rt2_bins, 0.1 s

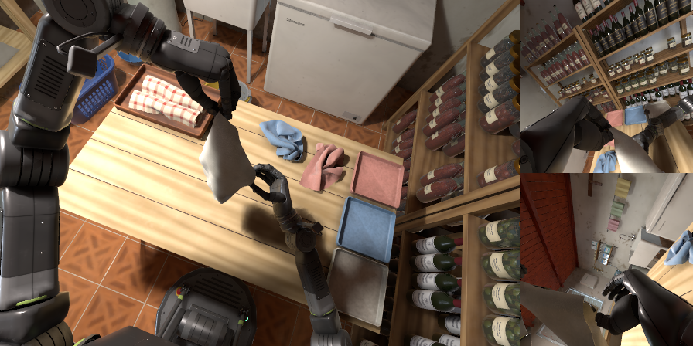R 498 -7 236, -6 92 39, 100 7 -1, 32, tips 15 24 125, 21 70 125, 4 70 125, -13 71 122, -27 73 109. L 484 67 500, -8 -38 -92, -36 87 -33, 0, tips 14 -40 125, 17 -52 126, 4 -48 126, -13 -47 122, -27 -49 109. Base. Camera 251 -48 858, 39 5 -92, 34 -93 9

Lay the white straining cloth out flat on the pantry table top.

0 128 128 128 128 128 128 170 128 128 128 128 128 128 128 128 128 128 128 128 128 128 128 128 128 128 128 128 128 255 128 128 128 128 128 128 128 128 128 128 128 128 128 128 128 128 128 128
